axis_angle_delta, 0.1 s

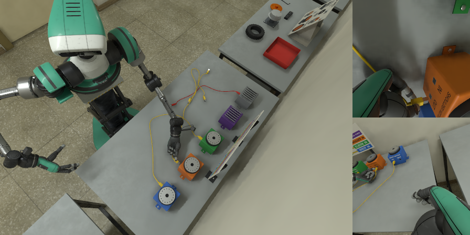R 327 -353 190, -14 81 -57, 96 -4 -29, 96, tips 15 -12 123, 21 106 124, 4 106 125, -13 107 122, -28 104 102. L 666 71 44, 71 -70 -5, 3 -4 100, 1, tips 15 -34 124, 16 -55 126, 7 -45 63, -10 -43 56, -22 -42 51. Base. Camera 811 -189 1207, -27 34 -90, 66 74 9

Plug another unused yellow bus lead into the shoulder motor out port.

right position: 0.0 0.0 0.0; rotation: -0.65 0.20 0.74 0.1; thumb: 0.0 0.0 0.0
left position: 0.0 0.0 0.0; rotation: 0.83 0.26 0.50 0.1; gripper: 0.0; thumb: 0.1 -0.9 -0.2; index: 0.2 1.0 -0.3; middle: 0.0 0.1 0.0; ring: 0.0 0.0 0.0; little: 0.1 0.0 0.1
base: 0.0 0.0 0.0
